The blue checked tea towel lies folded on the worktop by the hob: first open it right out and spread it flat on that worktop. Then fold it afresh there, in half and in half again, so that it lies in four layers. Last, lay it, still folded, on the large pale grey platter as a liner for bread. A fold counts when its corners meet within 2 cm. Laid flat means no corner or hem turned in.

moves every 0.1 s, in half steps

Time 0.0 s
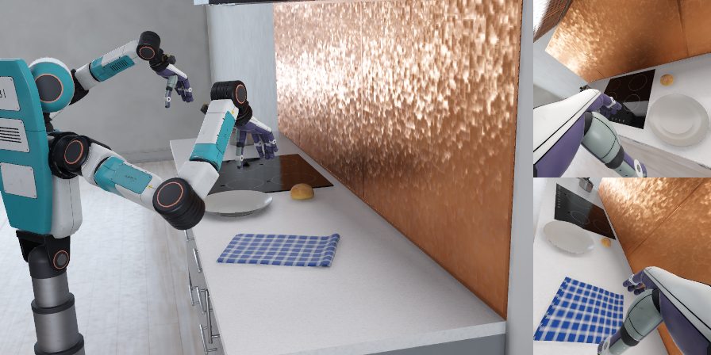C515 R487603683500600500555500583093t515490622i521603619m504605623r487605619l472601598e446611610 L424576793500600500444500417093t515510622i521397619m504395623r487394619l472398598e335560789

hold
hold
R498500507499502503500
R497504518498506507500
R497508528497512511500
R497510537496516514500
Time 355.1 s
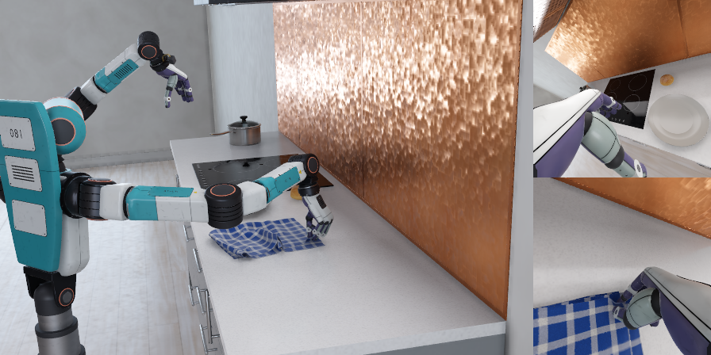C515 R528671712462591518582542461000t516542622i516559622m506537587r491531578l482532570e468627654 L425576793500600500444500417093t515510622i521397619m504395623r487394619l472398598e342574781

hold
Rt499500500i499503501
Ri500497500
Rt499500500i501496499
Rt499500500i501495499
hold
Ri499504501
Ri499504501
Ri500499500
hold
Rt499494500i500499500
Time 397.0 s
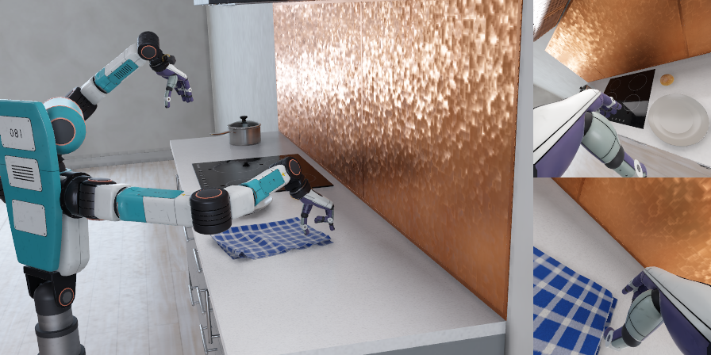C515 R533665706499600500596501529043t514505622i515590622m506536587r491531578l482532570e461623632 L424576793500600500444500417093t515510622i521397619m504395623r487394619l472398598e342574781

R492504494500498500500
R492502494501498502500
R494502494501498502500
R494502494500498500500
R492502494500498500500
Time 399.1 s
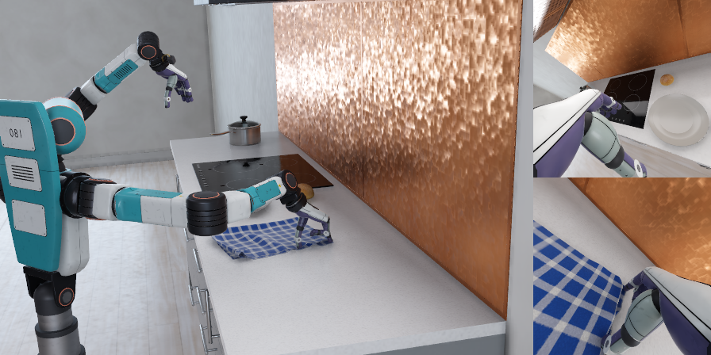C515 R530674704499600500595501531054t514497622i515596621m506536587r491531578l482532570e459623628 L424576793500600500444500417093t515510622i521397619m504395623r487394619l472398598e342574781

R500502500
hold
R498504501t502501500
hold
R497502503
R496502506
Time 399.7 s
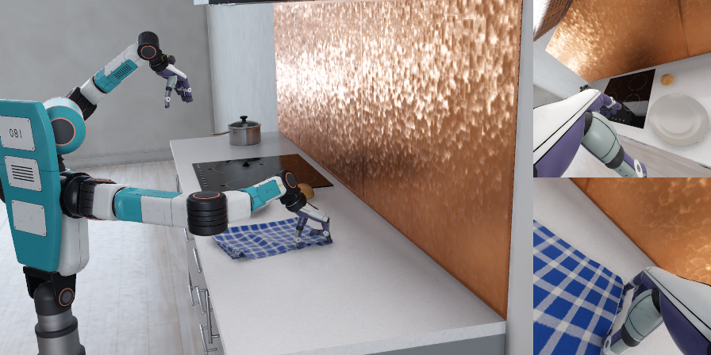C515 R529674704498600499595502531053t514498622i515596621m506536587r491531578l482532570e460623628 L424576793500600500445500417093t515510622i521397619m504395623r487394619l472398598e342574781

R496502508 L500498500
R496504508t502500500
Rt503500500
R496504506
R496504508
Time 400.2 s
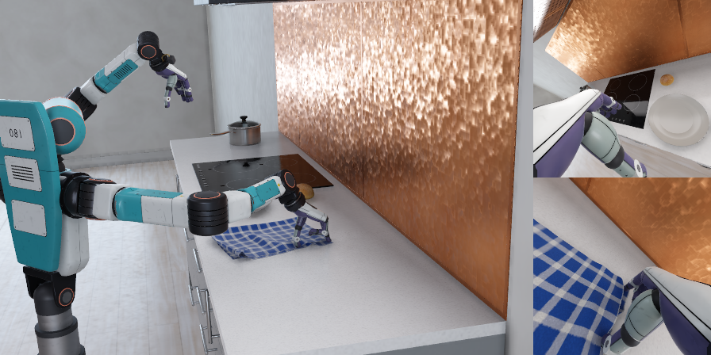C515 R528674706498600499595502531053t514498622i515596621m506536587r491531578l482532570e460623629 L424576793500600500444500417093t515510622i521397619m504395623r487394619l472398598e342574781

R496504508 L500500500
R496504508
R495504510
R494504508
R497504505
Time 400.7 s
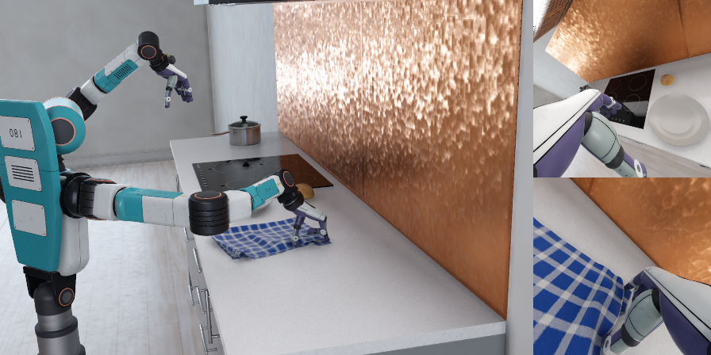C515 R528674707498600499595502531053t514498622i515596621m506536587r491531578l482532570e460624630 L424576793500600500444500417093t515510622i521397619m504395623r487394619l472398598e342574781

hold
Rt503499501
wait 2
Rt503501500
Rt502500500i501499500
R498504501501500496500t500506501i500494502m500500498r500499498l501500499
R497500499503500491500t500508501i500492502m500498496r500499496l502499496
R499500496505500488500t501512501i500490502m500498496
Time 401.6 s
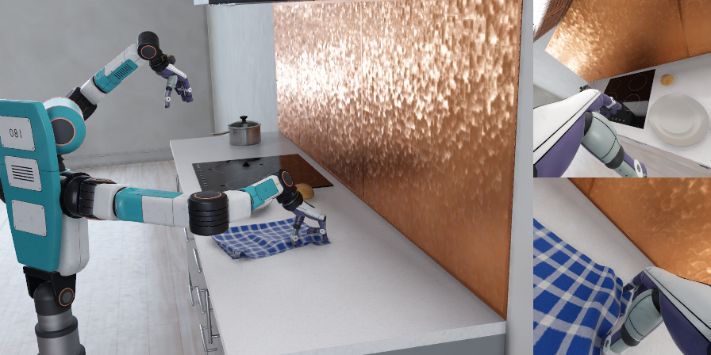C515 R527673708501600500595499531050t514498622i515591622m506536585r491531577l482532569e460623629 L424576793500600500444500417093t515510622i521397619m504395623r487394619l472398598e342574781

R502504493i500492501m500498496r500499496l502499496
R504508492m500498496r500499496l501499496
R504508492t500507499i500497500m500499496r500499496l501499496
R505506490m500499496r500499496l500500498
R505506488t499506499m500500498r500500497l500501500
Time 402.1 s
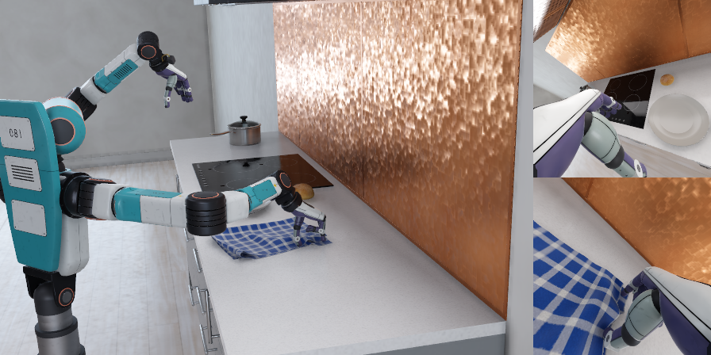C515 R528673707503600502595496531037t516506622i515583623m506533579r492529572l483530562e459623627 L424576793500600500444500417093t515510622i521397619m504395623r487394619l472398598e342574781

R505504488i500499500m500501501r500501499l500501503
R503502491t499503500m500501503r500501501l500501504
R503502491t499499501i500505500m500503509r500501503
R503504491t499493501i500508499r500501503l500500502
R503504491t498488500i500510498m500502505r500501503l500500502
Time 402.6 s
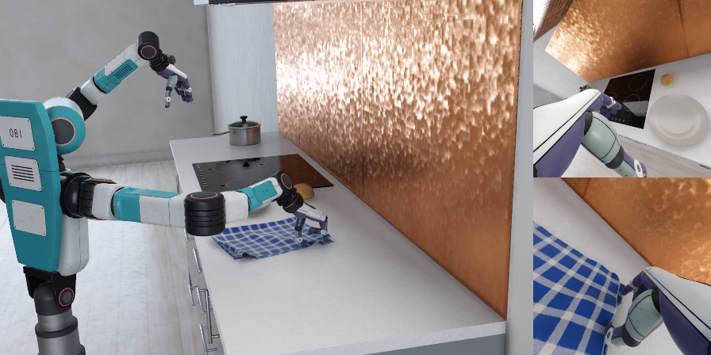C515 R529673704504600502595496531037t516509622i515587623m506535586r492531574l483531565e458623626 L424576793500600500444500417093t515510622i521397619m504395623r487394619l472398598e342574781

Rt498484499i500510498r500501503l500501502
Rt498486499l500501502
Rt499490499r500500502l500501504
hold
Rt500498500
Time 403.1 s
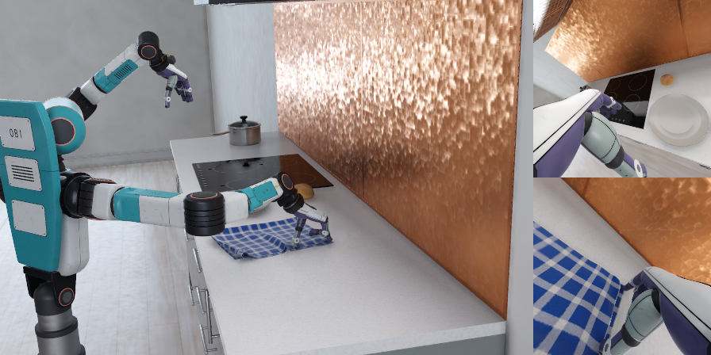C515 R529673703504600502595496531060t514491621i515597621m506536587r492531578l482532570e458622626 L424576793500600500444500417093t515510622i521397619m504395623r487394619l472398598e342574781

R499498498t500501500
R499482498t500502501
R500466500499502498500t501503501i500498501
R503464501499510503500t501507500i500495501
R506474504500520506500t501510500i500492502
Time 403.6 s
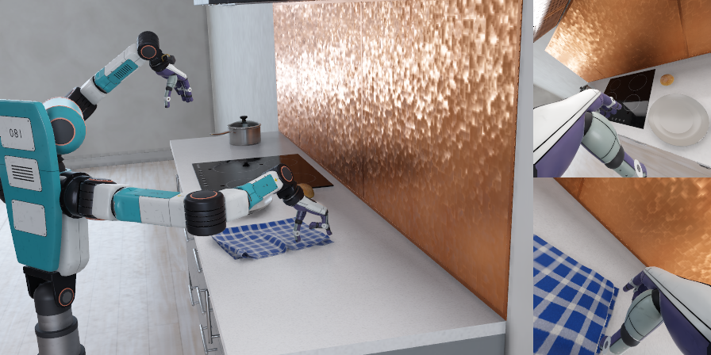C515 R529668703503600501596497528055t515496622i515594621m506536587r492531578l482532570e459622626 L424576793500600500444500417093t515510622i521397619m504395623r487394619l472398598e342574781

R508484506501526508500t500511500i499490502
R510488505501530510500t500511500i500491501
R510490505501532510500t500510500i500491500
R511490507503532510500t500508500i500494500
R510490505501532510500t500507500i500493500
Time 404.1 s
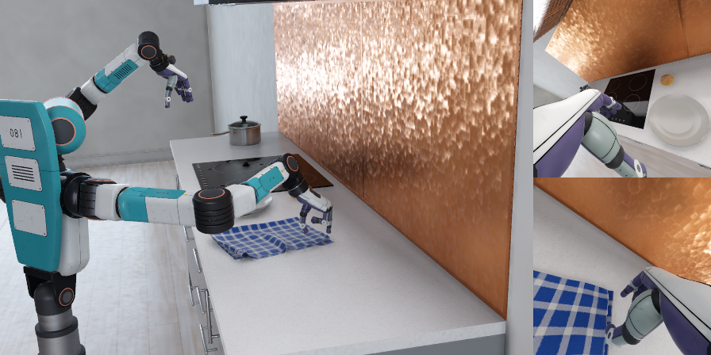C515 R532664705493600504600507497030t515513622i515580623m506536587r492531578l482532570e463624635 L424576794500600500444500417093t515510622i521397619m504395623r487394619l472398598e342574781

R508490506501530510500t500506500
R508490504501530510500t500506500i500497500
R510490505501532510500t500502500i500491500m500500499r500500498
R511492509502532512500t500496500i499500500m500501500r499500500
R509492508501530510500t500499500i500502500
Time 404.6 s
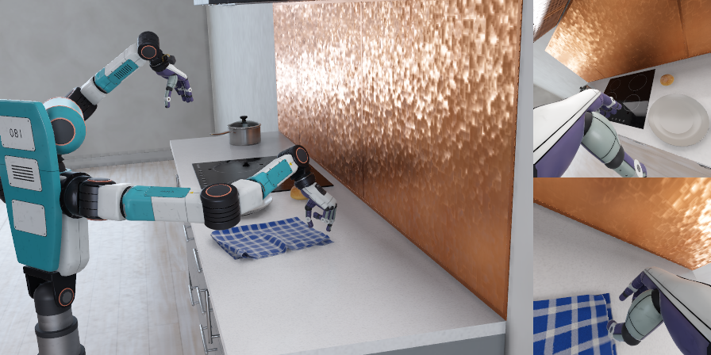C515 R534662707485599508594517470021t515517622i515572623m506536586r491532578l482532570e466625646 L424576793500600500444500417093t515510622i521397619m504395623r487394619l472398598e342574781

R508490506501530510500t500501500i500501500m499500500
R508492504501532510500t500503500i500502500
R507496502501532510500i500501500m500499500r500500499
R506498498503532510500
R503500497508530510500t500501500
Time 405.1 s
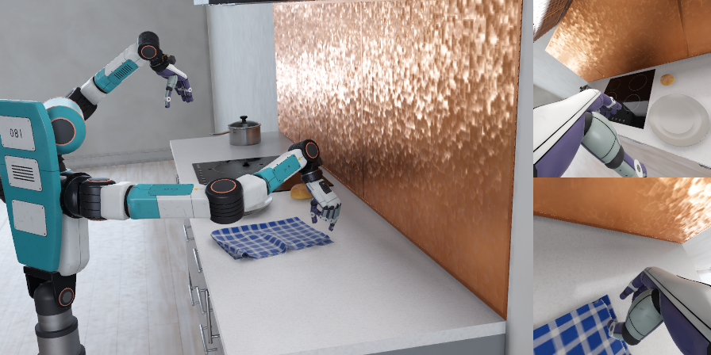C515 R536661708478596517577528443022t515519622i515575623m506536587r491532578l482532570e468624657 L424576793500600500444500417093t515510622i521397619m504395623r487394619l472398598e342574781

R501502497509530510500
R501504497509530510500e503490516
R499506498509530510500
R501504497509530510500
R499506496509526510500
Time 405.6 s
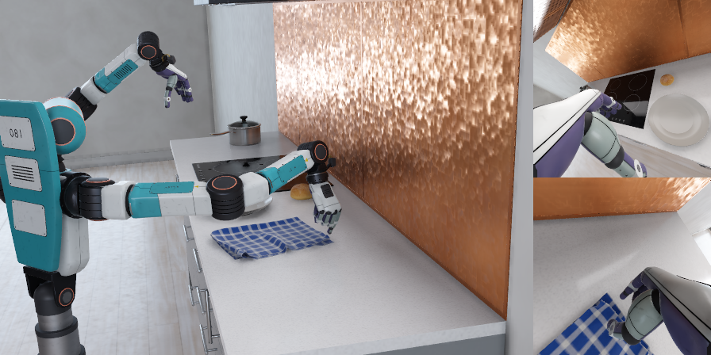C515 R537662708476592532555540427021t515519622i515575623m506536587r491532578l482532570e469623661 L424576793500600500444500417093t515510622i521397619m504395623r487394619l472398598e342574781

R499504498506516504500
hold
hold
R499502503500498500500
R501514508500492500500
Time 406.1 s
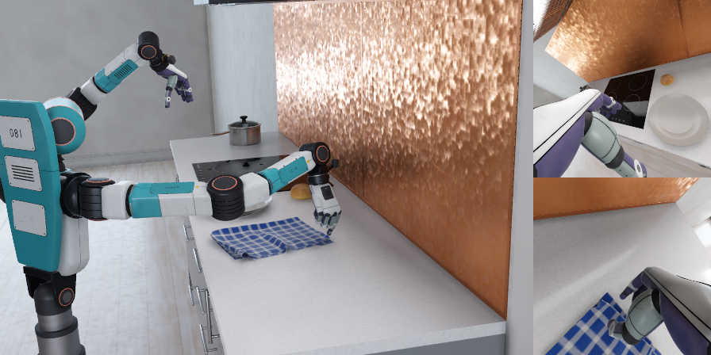C515 R537663708477591535552542426021t515519622i515575623m506536587r491532578l482532570e469624662 L424576793500600500444500417093t515510622i521397619m504395623r487394619l472398598e342574781

R501528516500486500500
R500532521501484502500
R499528521499484503500
R494516519
R487504517
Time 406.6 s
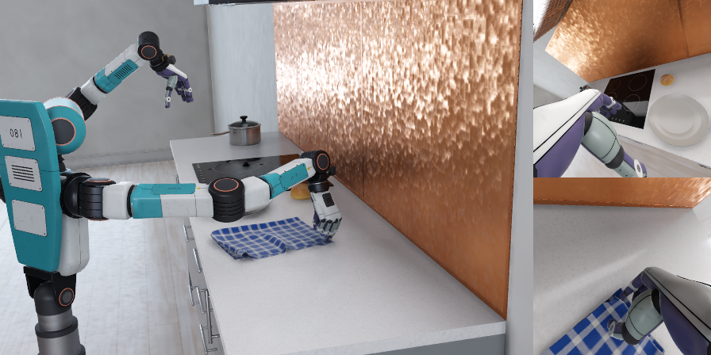C515 R536670714472591531560542432021t515519622i515575623m506536587r491532578l482532570e469626666 L424576793500600500444500417093t515510622i521397619m504395623r487394619l472398598e342574781

R484498516
R483498514t500502500i500499500
R490500509t500503500i500497500
R498500501t501509498i501491499m500499497r500499497l501500499
R503500497t500502500i500498500m500501500r500500499l500500501
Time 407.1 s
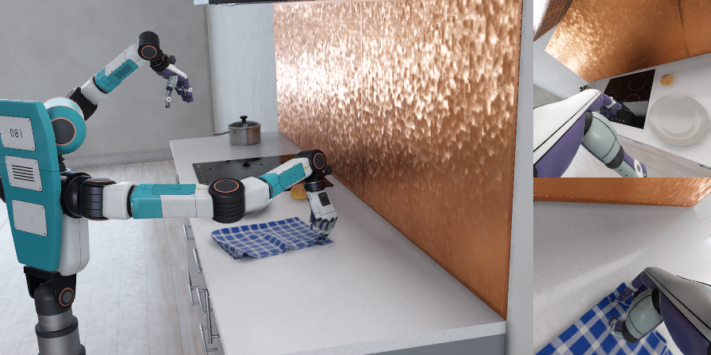C515 R534670716472591531560542432013t516525621i516569623m506536585r491531578l482532569e469627665 L424577794500600500444500417093t515510622i521397619m504395623r487394619l472398598e342574781

R503500495t500503500i500498500m500501500l500500501
R501500496t501511497i501489498m500499498r500499497l501500499
R503502497t499501500i499500500m500500501r501500500l500501501
R504502494t499501501i499501500
R503500495i499503501r500500501
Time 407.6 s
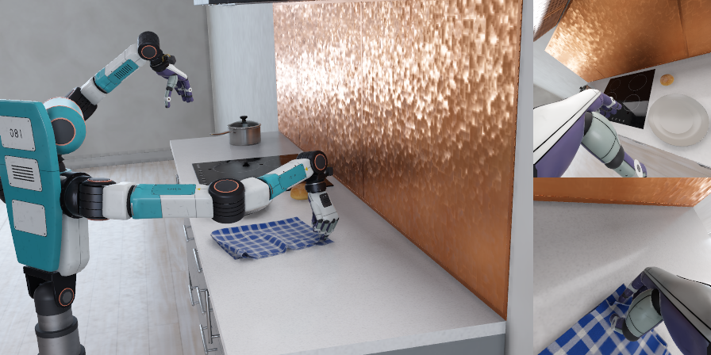C515 R535671715472591531560542432009t515528622i515568623m506536587r492531578l482533570e469627666 L424576793500600500444500417093t515510622i521397619m504395623r487394619l472398598e342574781

Rt500501500i500501500
Rt501509498i501492499m500499497r500499497l501499498
Rt500499500i500499500m500500499r500500499l501500500
Rt500498501m500500501
Rr500500501
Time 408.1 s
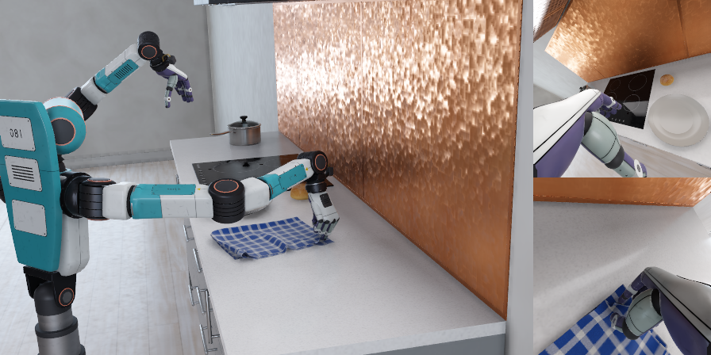C515 R535671715472591531559542432007t515529622i515566623m506536587r492531578l482532570e469627665 L425576793500600500444500417093t515510622i521397619m504395623r487394619l472398598e342574781

Rt500499500i500499500
R501500497t500504500i501496499
R503502495t500505500i501495499
R503502495t500505500i500498500
Rt500504500i500503501
Rt500504500i500502500
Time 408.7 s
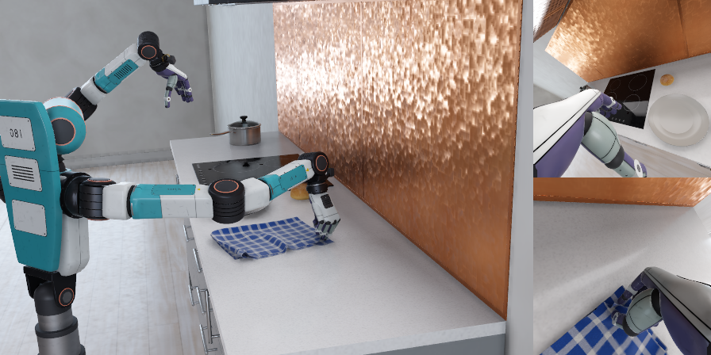C515 R535671714472591531560542432000t515535622i516563622m506536587r492531578l482532570e469627665 L424576793500600500444500417093t515510622i521397619m504395623r487394619l472398598e342574781

Rt500504500i500498500
Rt500504500i500499500
Rt500504500
Rt500504500i500498500
Rt499504500i500496499
Rt499505499i500495499
Rt499506499m500500499
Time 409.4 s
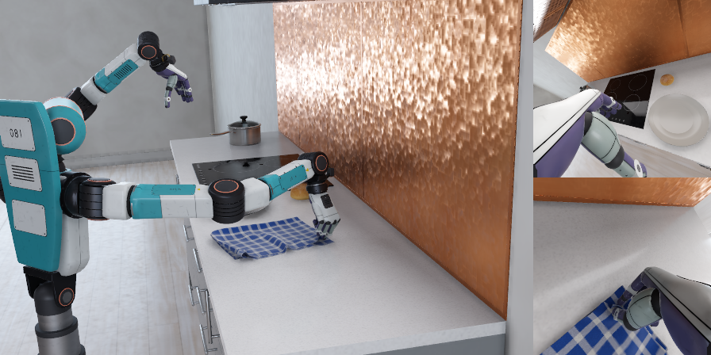C515 R535671714472591531560542432000t516540623i516559622m506537588r492531578l482532570e469627665 L424576793500600500444500417093t515510622i521397619m504395623r487394619l472398598e342574781

Ri500499500
Ri500497499
Rt500506499
Rt499507499
Ri499506501
hold
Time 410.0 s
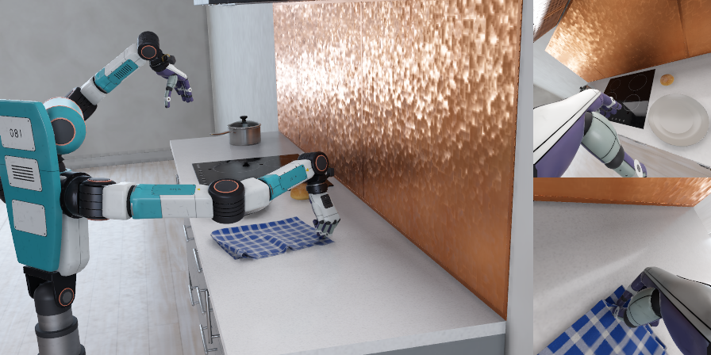C515 R535671714472591531560542432000t516541624i516558621m506538588r492531578l482532570e469627665 L424576793500600500444500417093t515510622i521397619m504395623r487394619l472398598e342574781

R500498500i499506501
R499488498
R499478496499498498500t499505498i499505501
R498474494494500494500t500508496i500501500m500498498r500500499
R501478496488500489500t500504498i500503500m500498499r499500500
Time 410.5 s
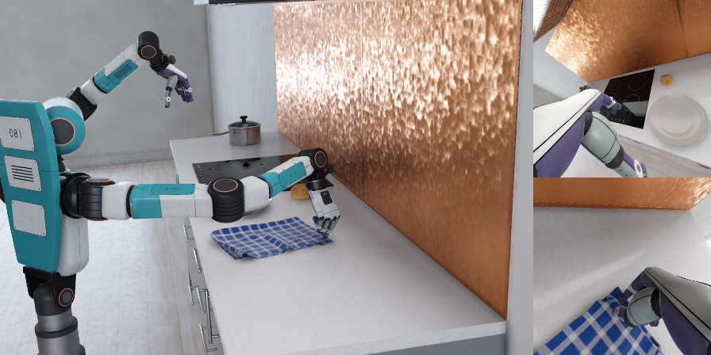C515 R535668713473591531560541432000t516542624i515566623m506538588r492531578l482532570e469626665 L424576793500600500444500417093t515510622i521397619m504395623r487394619l472398598e342574781

R500486500491500490500t499505499i500498500
Ri500499500
Rt499502499
R500500500i500497500
R500500500t499502498i501496499
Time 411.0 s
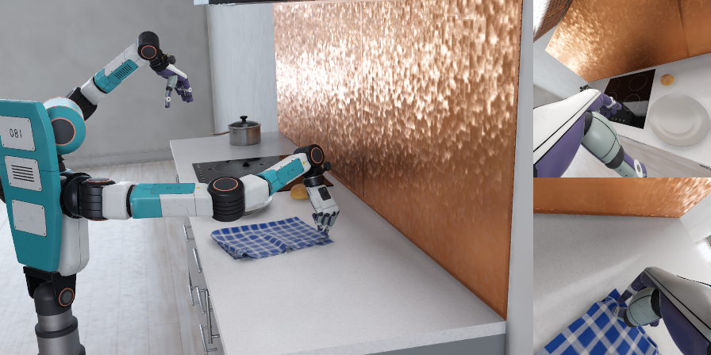C515 R536666713477594526562534429000t516542623i515565623m506538588r491531578l482532570e469625665 L424576793500600500444500417093t515510622i521397619m504395623r487394619l472398598e342574781

R499498498t499502499i501496500
R499498496i500499500
Ri499502500
Rt499498499i500498499
R502504499494500496500t499495499i500498500
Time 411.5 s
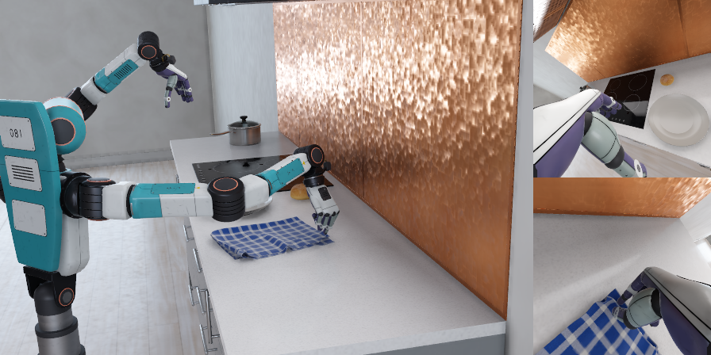C515 R536666713477594526562534429000t516541623i516562622m506537587r491531578l482532570e469625664 L424576793500600500444500417093t515510622i521397619m504395623r487394619l472398598e342574781

R503510497488500489500t499493499i500499500
R503510497482500485500t499492500i499503501
R503508497482500483500t500497500i500501500
R501508497482500485500t500496500i500503500
R501508497482500485500t500499500i500501500
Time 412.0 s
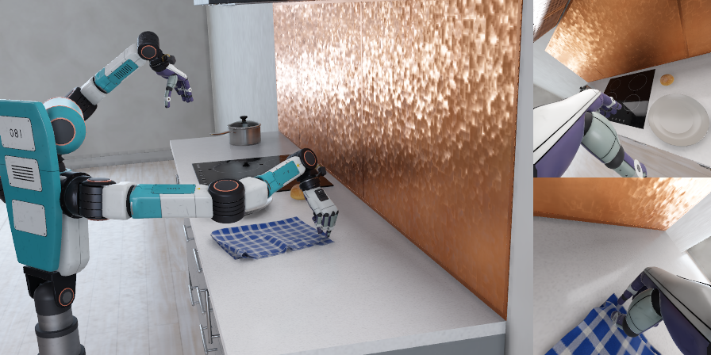C515 R537669712490599511565515426001t515533622i516562622m506537587r491531578l482532570e469627665 L424576793500600500444500417093t515510622i521397619m504395623r487394619l472398598e342574781

R501508497482500485500t500496500i499504501
R501506497485500486500t500494500i499507501
R503506495491500490500t500492500i499508501
R504508494i500505500
R508506491
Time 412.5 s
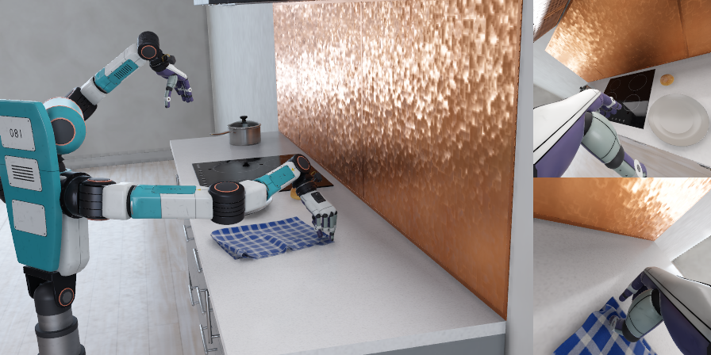C515 R538671711500600500566500425013t515525622i515570623m506536587r491531578l482532570e469628665 L424576793500600500444500417093t515510622i521397619m504395623r487394619l472398598e342574781

R509502489
R510500484
R510500484
R509488489
R506470494t500499500i500502500
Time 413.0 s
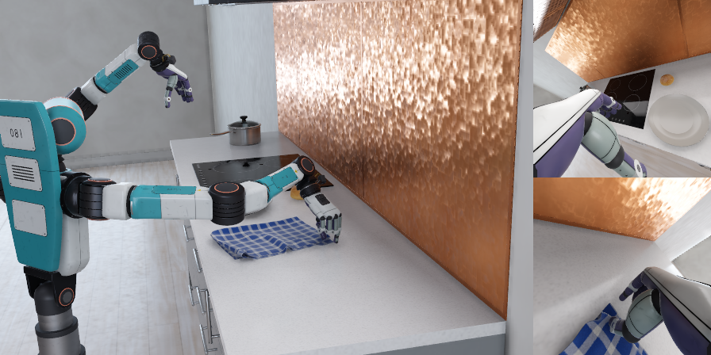C515 R541671707500600500566500425015t515523622i515571623m506537587r491531578l482532570e469628664 L425577793500600500444500417093t515510622i521397619m504395623r487394619l472398598e342574781

R497464503500496500500t500496500i500504500
R487472513500492500500i500504500e501486496
R483482520498490501500e502486499
R481486525500490500500
R483490520500492500500
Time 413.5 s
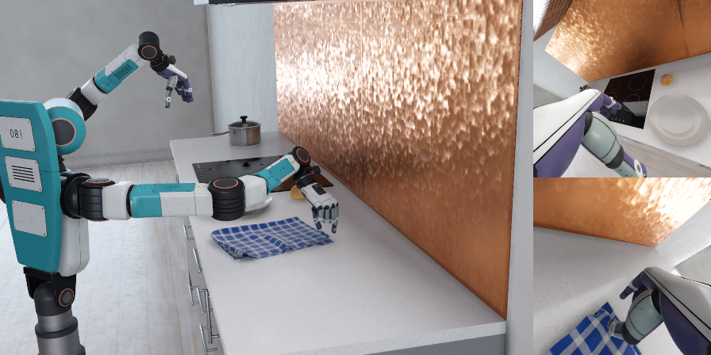C515 R539665710500600500570500429021t515520622i515575623m506537587r491531578l482532570e469625664 L424576793500600500444500417093t515510622i521397619m504395623r487394619l472398598e342575781

hold
hold
R498500501
hold
R496508501499506496500
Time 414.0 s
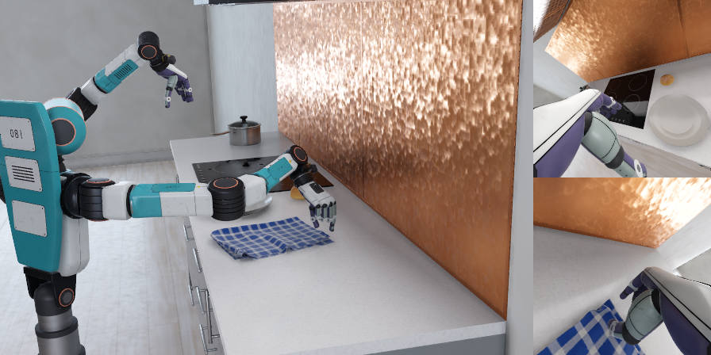C515 R537664712500600500572500431021t515520622i515575623m506537587r491531578l482532570e469625664 L424576793500600500444500417093t515510622i521397619m504395623r487394619l472398598e342575781

R497522499496514493500
R499528498494514494500
R500524500
R498522501
R499520498
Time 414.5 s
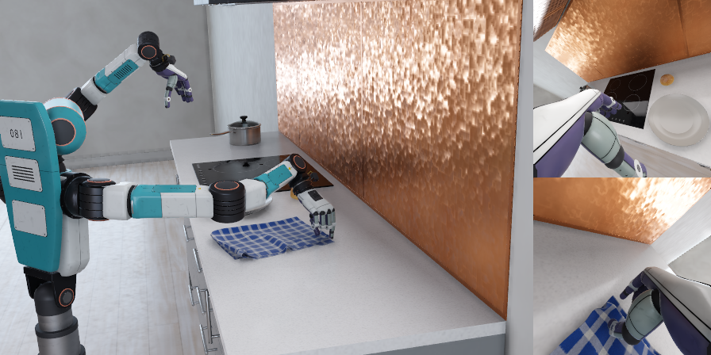C515 R537671712503600496566495425021t515520622i515575623m506537587r491531578l482532570e469628666 L424576793500600500444500417093t515510622i521397619m504395623r487394619l472398598e342575781

R500514500
Rt501502500i500501500
Ri500498500
R498500501t501505499i500497500m500500499r500500499
R496500501t501500500i499501500m500499500
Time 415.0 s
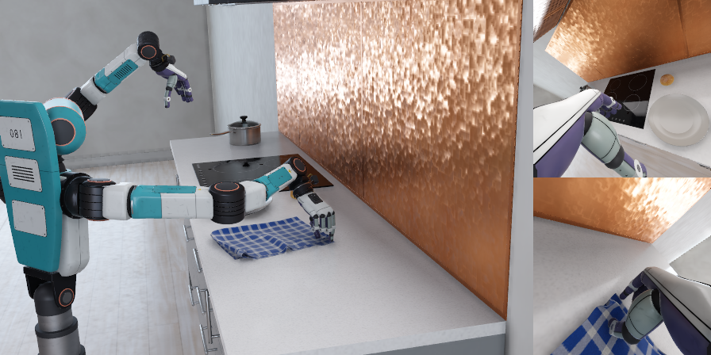C515 R537673712503600497566495425018t515522622i516574623m506536587r491531578l482532570e469629666 L424576793500600500444500417093t515510622i521397619m504395623r487394619l472398598e342575781

R495500504t500503500i499499500m500499500
R495500504t500503500i500496500m500500501
R495500504i500496500
R495500504t500503501i500496500m500501500
R496500506i500496500
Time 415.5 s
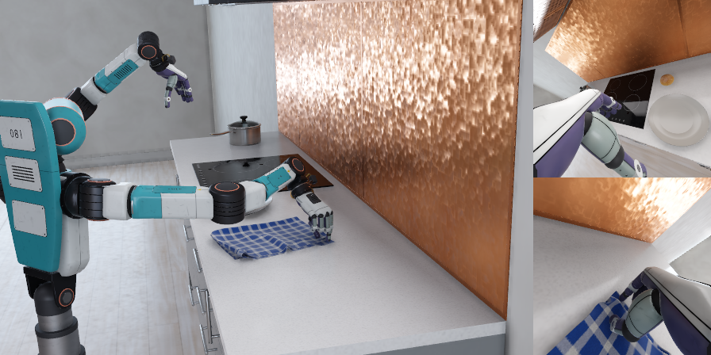C515 R536673713503600496566495425011t516527621i515570623m506536587r491531578l482532570e469629667 L424576793500600500444500417093t515510622i521397619m504395623r487394619l472398598e342575781

R496500506t499502501i500496500
R496500506t499503500i500495499
R495500504t500504500i501495499
R495500504t500503500
R495500504t500503500i500501500
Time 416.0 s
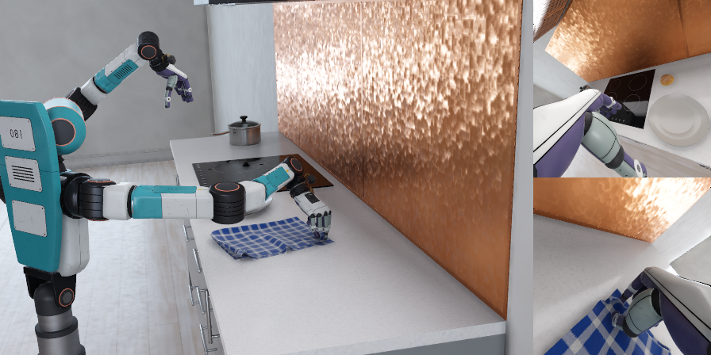C515 R535673715503600496566495425001t515533622i516563622m506537587r491531578l482532570e469629667 L424576793500600500444500417093t515510622i521397619m504395623r487394619l472398598e342575781

R496500506t499503501i499503501
hold
R498500501t500502500
R498500501t500504500i500497500
Ri501495499
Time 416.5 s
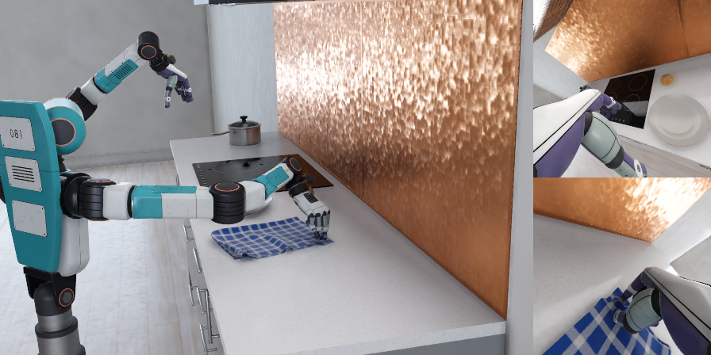C515 R534673716503600497566495425000t515539622i515565623m506537587r491531578l482532570e469629668 L424576793500600500444500417093t515510622i521397619m504395623r487394619l472398598e342575781

Rt500503500i501495499
Rt500504500i500498500
Ri500503501
Rt500505500i500502501
Rt500506500i500498500
Rt500506499i500495499
